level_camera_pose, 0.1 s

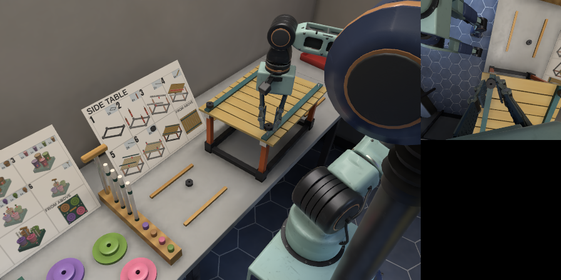R 173 617 760, 0 100 0, -97 0 25, 25. Base. Camera 880, 0 67 74, 100 0 0
R543654440500600500403500525025 B500500500

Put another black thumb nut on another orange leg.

R543655441500600500403500525001
